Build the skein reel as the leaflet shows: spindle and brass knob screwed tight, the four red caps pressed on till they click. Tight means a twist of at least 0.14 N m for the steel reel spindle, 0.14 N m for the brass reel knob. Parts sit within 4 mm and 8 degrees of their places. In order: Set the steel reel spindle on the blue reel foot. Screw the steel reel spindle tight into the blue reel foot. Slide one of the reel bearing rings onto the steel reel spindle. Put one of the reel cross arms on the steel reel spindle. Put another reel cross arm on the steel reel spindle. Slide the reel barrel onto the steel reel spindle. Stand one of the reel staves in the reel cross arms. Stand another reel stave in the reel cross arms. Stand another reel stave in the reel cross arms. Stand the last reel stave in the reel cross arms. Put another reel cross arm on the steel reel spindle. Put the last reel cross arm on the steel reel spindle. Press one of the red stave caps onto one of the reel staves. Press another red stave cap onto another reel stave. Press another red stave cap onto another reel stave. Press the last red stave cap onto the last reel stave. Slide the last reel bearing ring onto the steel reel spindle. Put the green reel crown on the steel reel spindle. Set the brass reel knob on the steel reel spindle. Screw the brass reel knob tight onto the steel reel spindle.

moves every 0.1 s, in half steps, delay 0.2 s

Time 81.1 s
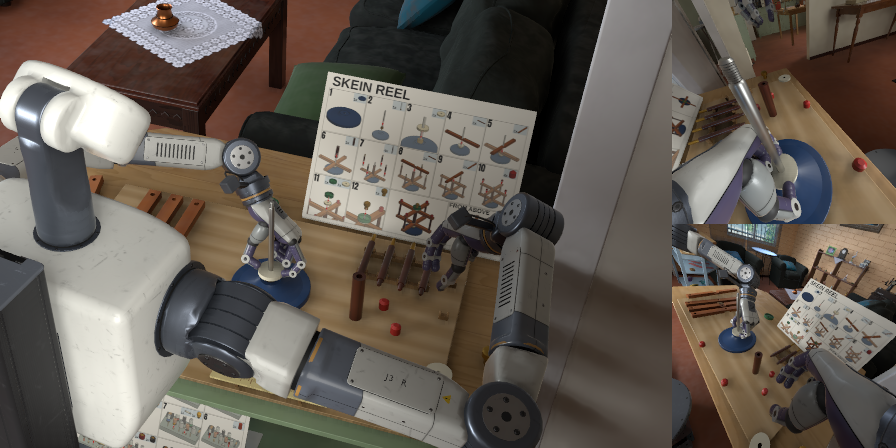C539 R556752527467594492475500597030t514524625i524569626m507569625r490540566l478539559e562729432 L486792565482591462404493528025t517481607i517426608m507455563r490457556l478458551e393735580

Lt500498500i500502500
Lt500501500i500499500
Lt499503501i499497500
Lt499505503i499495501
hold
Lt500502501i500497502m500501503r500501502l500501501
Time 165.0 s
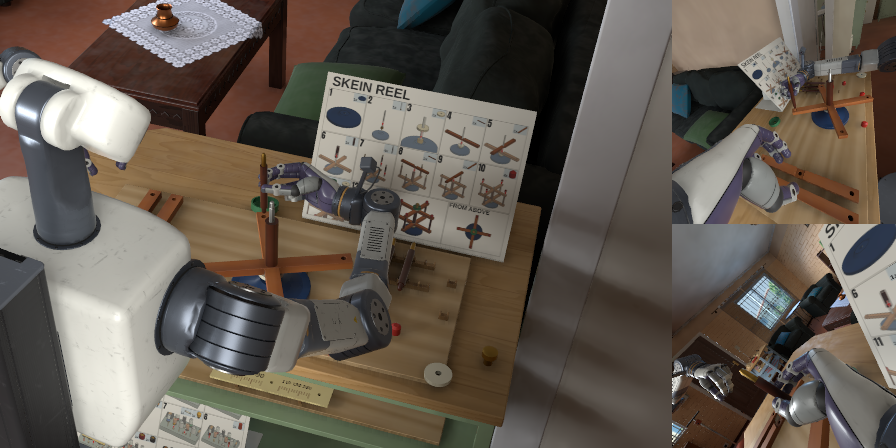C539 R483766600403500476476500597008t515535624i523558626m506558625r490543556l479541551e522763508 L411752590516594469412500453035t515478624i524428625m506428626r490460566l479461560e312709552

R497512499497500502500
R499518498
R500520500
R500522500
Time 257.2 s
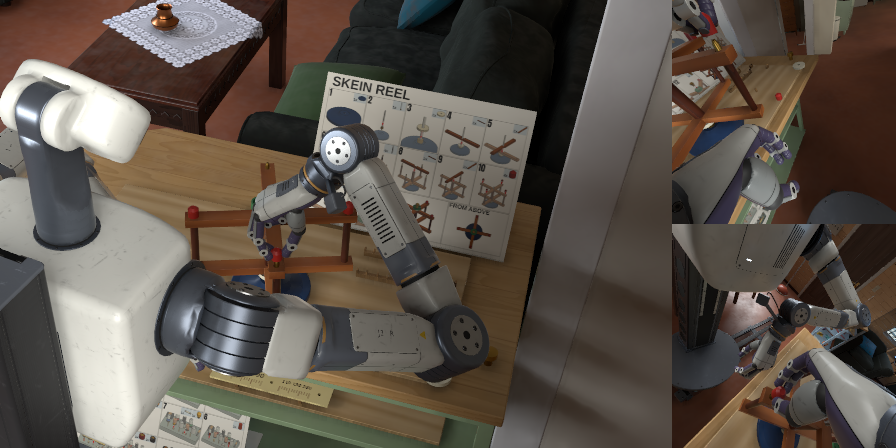C539 R491748533501600500400501501011t515534624i524561625m507560625r490543556l478542551e554746483 L469796509507593464413488452031t515476625i524430625m506430625r490460566l479461559e395738578

L585538427506492503500e609564424
L591536434511488503500e589586406
L600528445515484505500e573600390
L602514472519478505500e561588385
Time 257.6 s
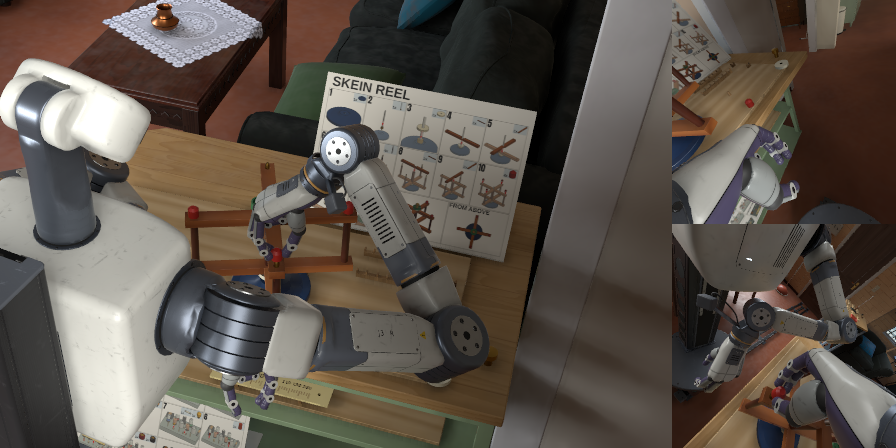C539 R491748533500600500400500501011t515534624i524561625m507560625r490543556l478542551e554746482 L486804494506594467416487448031t515476625i524430625m506430625r490460566l479461559e417752563

L594494508524474505500e561540413
L577478542524472502500e556494452
L546478541517480502500e538478483
L518490524
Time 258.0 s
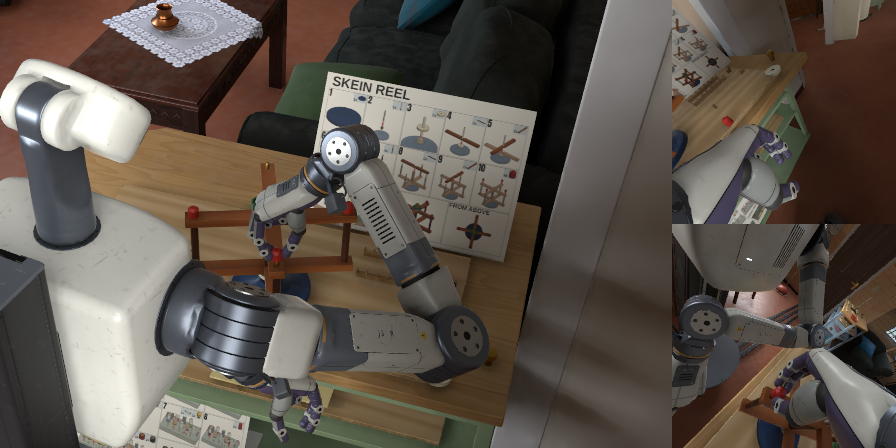C539 R491748533500600500400500501011t515534624i524561625m507560625r490543556l478542551e554746482 L505806491506598481425492434031t515476625i524430625m506430625r490460566l479461559e429761546

L501498506
hold
hold
L500502500502500499500
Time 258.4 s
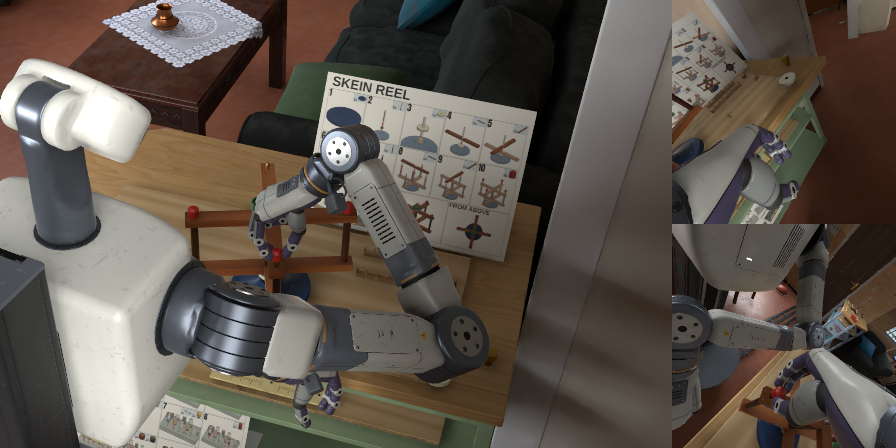C539 R491748533500600500400500501011t515534624i524561625m507560625r490543556l478542551e554746482 L509803496506599486430495429031t515476625i524430625m506430625r490460566l479461559e431760545

hold
L500500500
R499500503
R493492516500504500500
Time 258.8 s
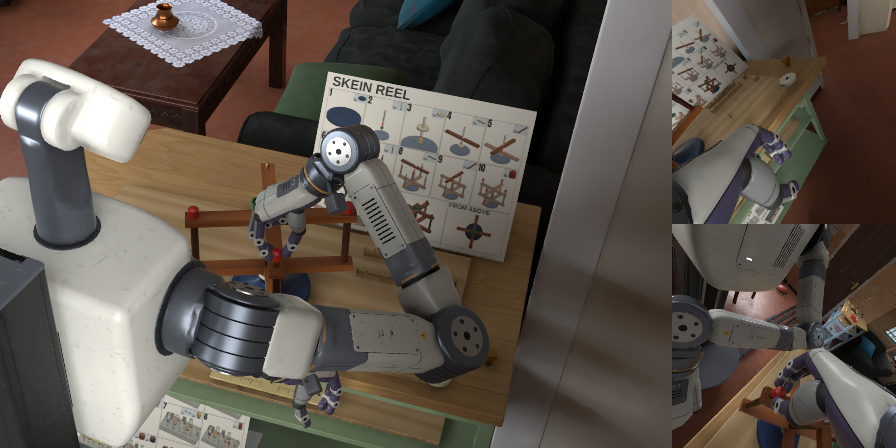C539 R491748533500600500400500501011t515534624i524561625m507560625r490543556l478542551e554746482 L509804496507599487430496429031t515476625i524430625m506430625r490460566l479461559e431760545

R487484533500510500500t501510497i498492497
R478476558501518497500
R473472578501526497500
R475474593502534499500
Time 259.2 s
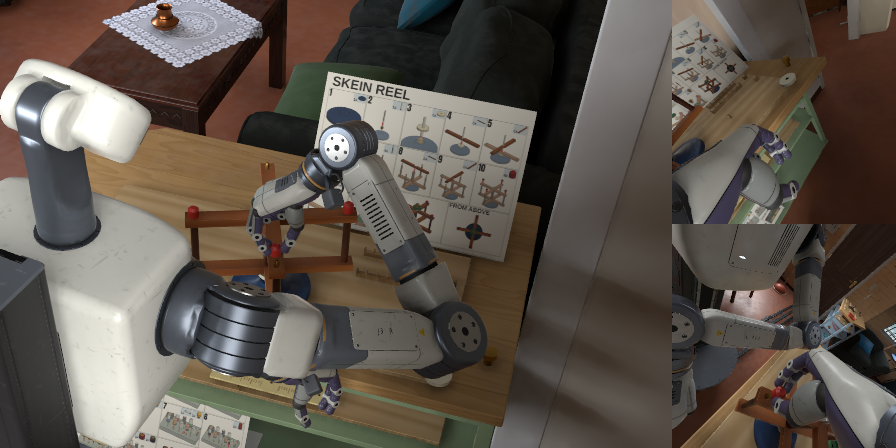C539 R489746537500600500400500506011t515534624i524561625m507560625r490543556l478542551e552745488 L509804496507599487430496429031t515476625i524430625m506430625r490460566l479461559e431760545

R477480598502538499500 L499498503
R484488601502538499500 L500488516e490506506
R489492603503538498500 L503474533e479514507
R494498607503538501500 L509460552504500500500e478518506
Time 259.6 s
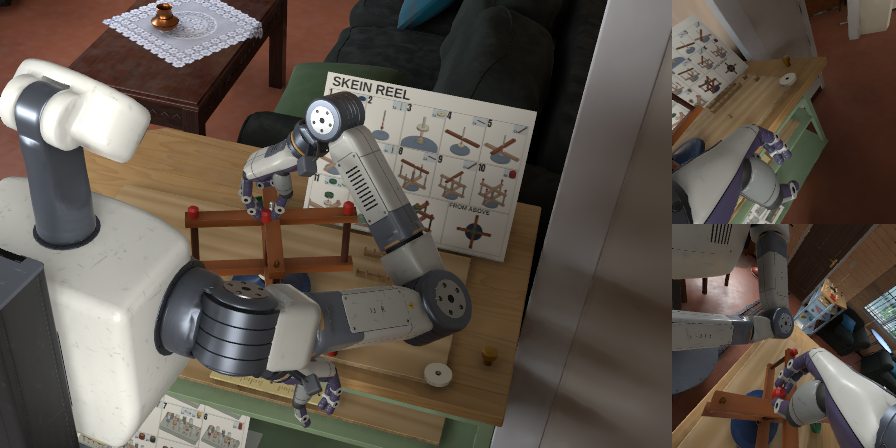C539 R485742555502600500404502528011t515534624i523561625m507560625r490543556l478542551e547740501 L509803496507599487430496429031t515476625i524430625m506430625r490460566l479461559e431760546

R496502610503538501500 L515452563511502499500e488502511
R497510612501536502500 L520448571518502499500
R499512611501534502500 L522450575520502498500
R500520606501534502500 L518462577520500498500
